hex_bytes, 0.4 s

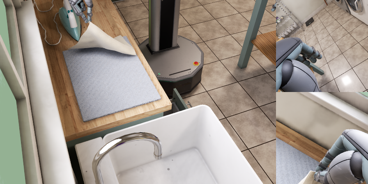R -254 764 1161, 17 97 -15, -90 9 -42, 0, tips 18 46 149, 20 61 149, 7 54 74, -12 51 67, -26 50 61. L 705 873 1314, 0 100 0, -34 0 94, 114, tips 18 13 147, 25 -124 148, 5 -124 149, -15 -125 145, -33 -123 122. Camera 1879, -2 73 68, 100 3 0

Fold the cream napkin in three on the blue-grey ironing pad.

80B85D87E80E805802FFF800800800800800800800800800800800800800800800800800800800800800000800800800800800800800800800800800800800800800
